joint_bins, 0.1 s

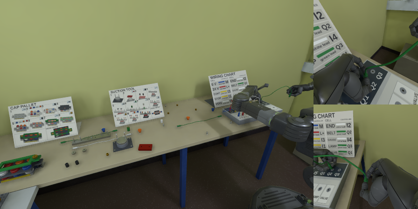R joints 101 79 -81 103 -76 46 -142, 555 -309 901, 5 64 -77, 100 -7 0, 2, tips 17 34 107, 18 56 108, 6 45 63, -10 43 56, -22 42 50. L joints 103 14 -92 70 100 -40 33, 621 -116 841, -25 -49 -83, -87 49 -3, 1, tips 18 -34 106, 20 -56 108, 7 -45 63, -10 -43 56, -22 -42 51. Torso joints 141. Base. Camera -394 968 1496, 88 -14 -46, -19 -98 -6

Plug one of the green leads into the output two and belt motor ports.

128 128 128 128 128 128 128 0 128 128 128 128 128 128 128 128 128 128 128 128 128 128 128 128 128 128 128 128 128 128 0 128 128 128 128 128 128 128 128 128 128 128 128 128 128 128 128 128 128 128
